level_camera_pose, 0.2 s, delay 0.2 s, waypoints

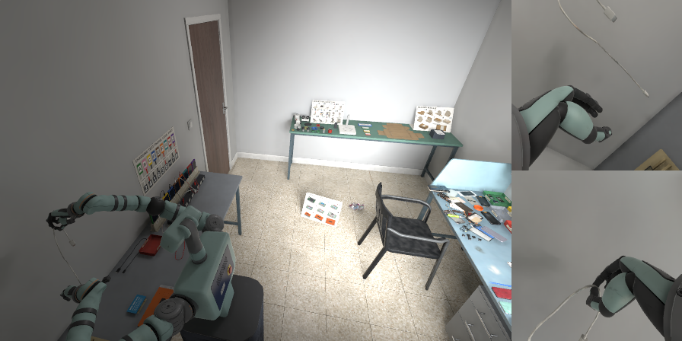R -836 766 730, -46 84 -28, -88 -39 26, 0, tips 15 32 90, 16 43 92, 6 38 54. L -751 1002 568, -33 94 8, 92 34 -20, 28, tips 12 -18 104, 17 -59 105, 4 -60 105. Base. Camera 2147, -1 55 83, 100 1 0
R291691432454584472412461526000t500500500i500500500m500500500 L312750392467594508592534480028t500500500i500500500m500500500 B500500500

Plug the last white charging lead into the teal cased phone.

Rt501504498i501496498 L312750392467594507592534481029m499499500 B499483500
